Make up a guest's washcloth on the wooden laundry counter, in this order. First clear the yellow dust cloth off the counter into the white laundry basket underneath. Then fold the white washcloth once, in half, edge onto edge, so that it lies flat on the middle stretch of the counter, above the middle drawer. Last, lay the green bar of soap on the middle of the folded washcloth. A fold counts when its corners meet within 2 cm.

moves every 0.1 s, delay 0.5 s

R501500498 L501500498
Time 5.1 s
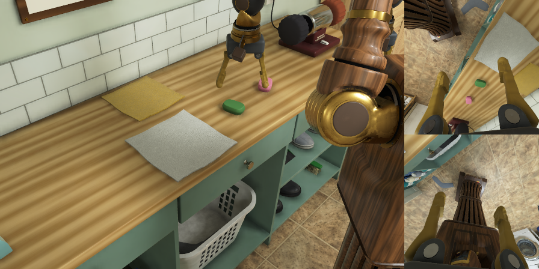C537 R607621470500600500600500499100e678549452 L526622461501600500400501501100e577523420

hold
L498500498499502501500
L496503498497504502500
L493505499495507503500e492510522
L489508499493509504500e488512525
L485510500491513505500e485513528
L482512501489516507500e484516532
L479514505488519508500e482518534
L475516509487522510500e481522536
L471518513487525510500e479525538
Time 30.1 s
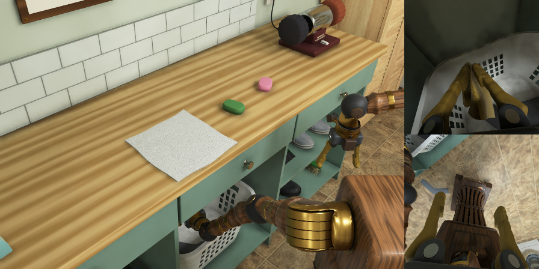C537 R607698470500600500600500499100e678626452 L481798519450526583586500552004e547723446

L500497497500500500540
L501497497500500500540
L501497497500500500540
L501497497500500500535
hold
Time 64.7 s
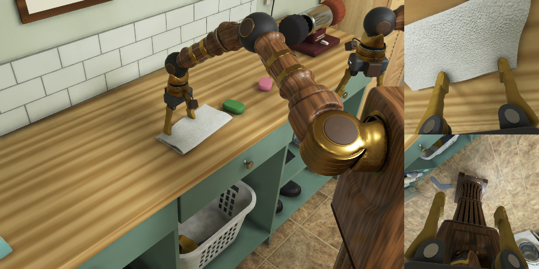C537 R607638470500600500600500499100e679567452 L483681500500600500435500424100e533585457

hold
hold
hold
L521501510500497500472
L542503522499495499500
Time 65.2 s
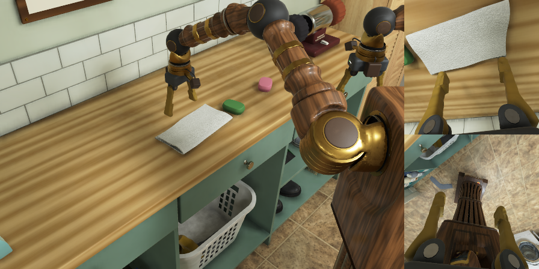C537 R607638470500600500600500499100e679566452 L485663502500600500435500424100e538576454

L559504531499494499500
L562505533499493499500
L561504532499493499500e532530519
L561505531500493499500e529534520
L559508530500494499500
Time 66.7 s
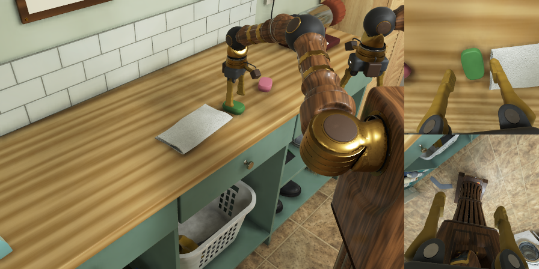C537 R607638470500600500600500499100e679566452 L530674528503600497448499415072e563589464

hold
L501498497
hold
hold
L499506497500505500492
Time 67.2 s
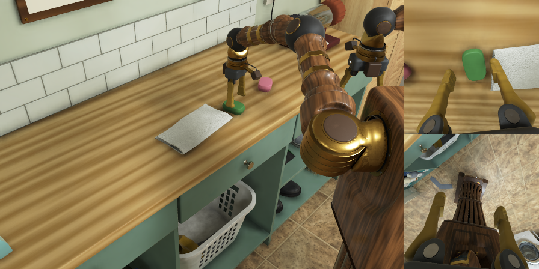C537 R607638470500600500600500499100e679566452 L531675528503600498447500415072e563589464

L498513496501509500500
L498520496501508500500
L499520496
L500514496
hold
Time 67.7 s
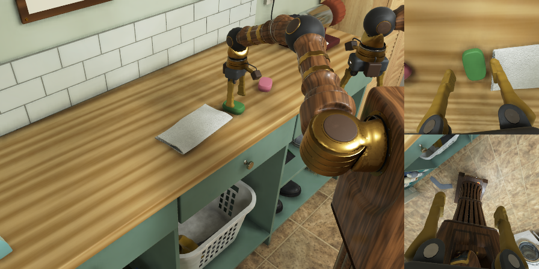C537 R607638470500600500600500499100e679567452 L531675528503600498447500415072e563589464

hold
L501499497
hold
hold
L501498497500501500476
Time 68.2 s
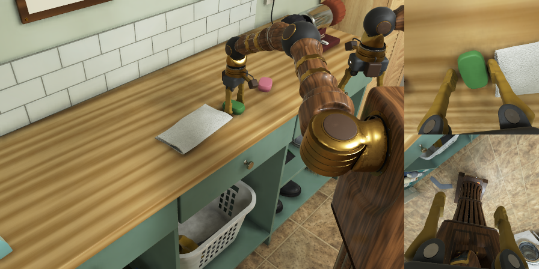C537 R607638470500600500600500499100e679567452 L530682528502600498441500420064e561593465

hold
hold
hold
L501496496
L500482496
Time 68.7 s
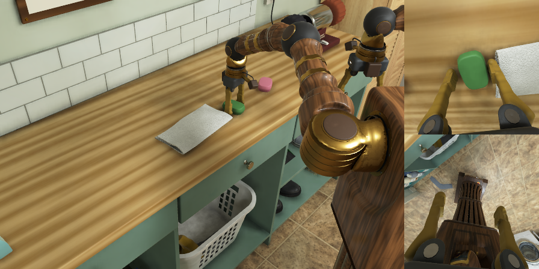C537 R607638470500600500600500499100e679566452 L530682528502600498441500419064e561593465

L499466495501498500500
L494460492501493500500
L489466487500485500500
L482479482500476500500e491504502
L476489478500468500500e491508503
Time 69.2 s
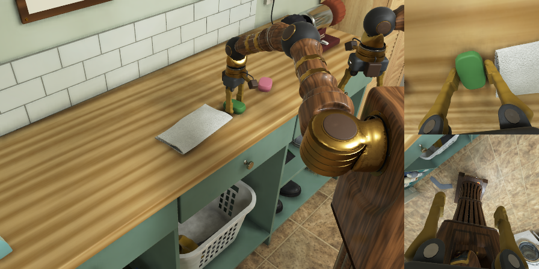C537 R607638470500600500600500499100e679567452 L530682528502600498440500420050e561593465

L473496476500464500500e489511504
L471498475500462500500e487512504
L470499474500462500500e485512504
L470499474500462500500e485513504
L470499474500462500500
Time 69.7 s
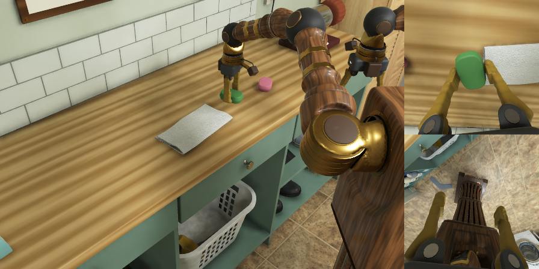C537 R607638470500600500600500499100e679566452 L525669525502600499457500410050e562584462

L470499474500462500500
L470500474500462500500
L470500474500462501500
L471500474500462501500
L472499475500464501500
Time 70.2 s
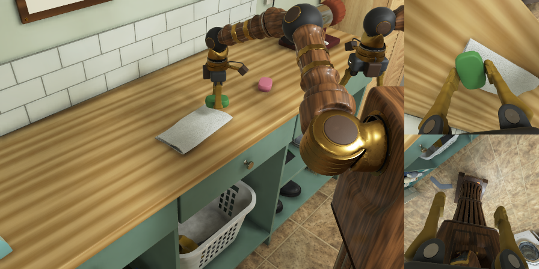C537 R607638470500600500600500499100e679566452 L512669515503600500512500401050e560581461

L480499482500475500500
L490499490500487500500
hold
hold
hold
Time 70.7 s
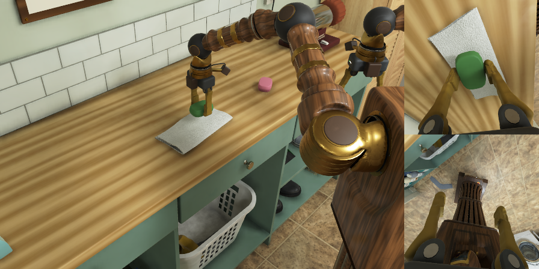C537 R607638470500600500600500499100e679567452 L499669504502600501564500423050e555581460

hold
hold
hold
L501499498e498516506
Le498516506
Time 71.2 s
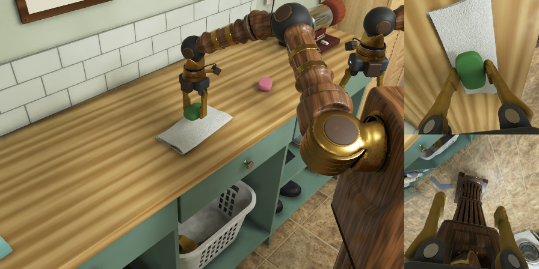C537 R607638470500600500600500499100e679567452 L496669501501600502576500435050e553581460

hold
hold
hold
L500508495
L500517492
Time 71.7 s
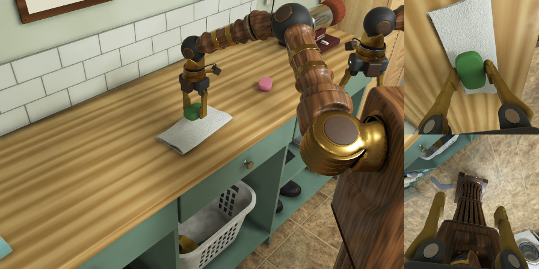C537 R607638470500600500600500499100e679567452 L496669501501600501576500435050e553581460

L500521492
L500518494
L500515497
L501513497
L501508498
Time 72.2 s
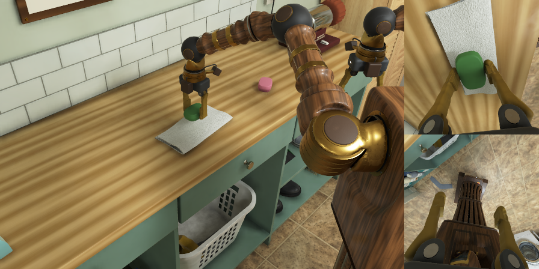C537 R607638470500600500600500499100e679566452 L496671501501600501576500435050e553581460

L500503498
hold
hold
hold
L500499498500500500522
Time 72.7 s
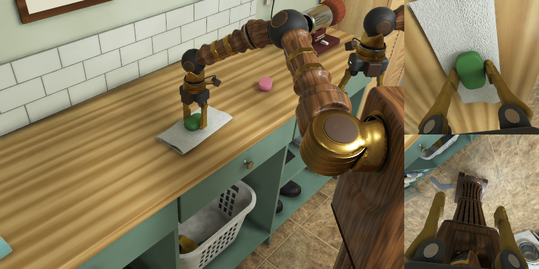C537 R607638470500600500600500499100e679566452 L496679500501600501576500435050e552585462

hold
hold
hold
hold
hold
L501490498
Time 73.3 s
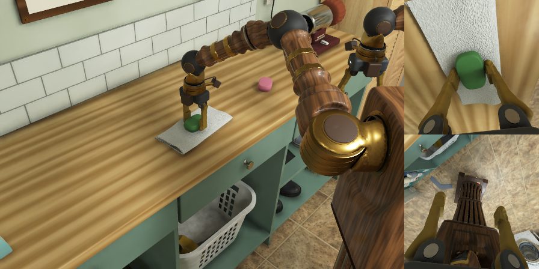C537 R607638470500600500600500499100e679566452 L496680500501600501576500435052e551585462

L501473498e503501501
L503458494501500500500e508489497
L508451487e514483495
L513451477
L518453470
L521454464
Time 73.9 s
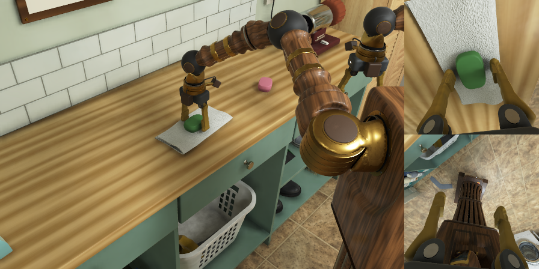C537 R607638470500600500600500499100e679566452 L496679499501600501576500435072e552585462

L523455461
L519463467
L512477479
hold
hold
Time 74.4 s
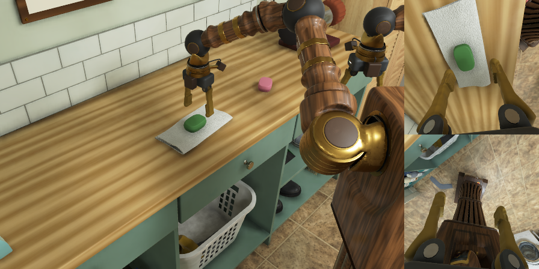C537 R607638470500600500600500499100e679567452 L499660494501600502576501435072e559572456

hold
hold
hold
hold
hold
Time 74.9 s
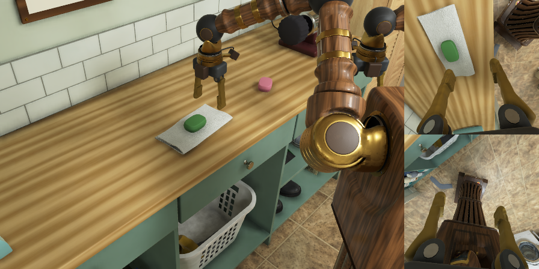C537 R607638470500600500600500499100e679567452 L506647483501600503576501435072e569561449

hold
hold
hold
hold
hold
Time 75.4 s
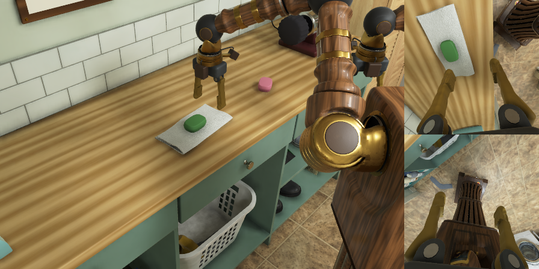C537 R607638470500600500600500499100e679567452 L506647483501600502576500435072e568561449

hold
hold
hold
hold
hold
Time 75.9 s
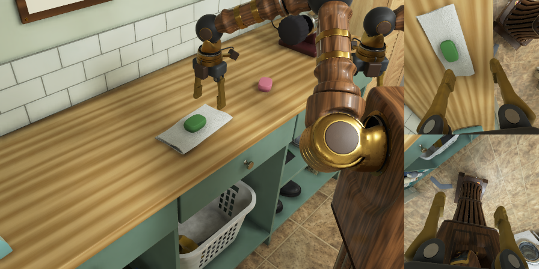C537 R607638470500600500600500499100e679567452 L506647483501600502576500435072e568561449

done
